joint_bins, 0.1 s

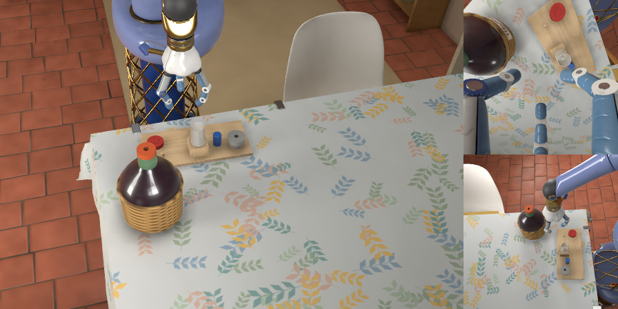R joints -7 26 1 102 0 52 -118, 513 59 258, 0 0 -100, -58 82 0, 62, tips 0 -39 147, 34 19 147, -33 20 147. Torso joints 588. Camera 1500 37 1084, -69 10 -72, 11 99 3

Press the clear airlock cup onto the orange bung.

125 126 129 137 127 121 132 111 128 128 128 128 128 128 128 128 128 128
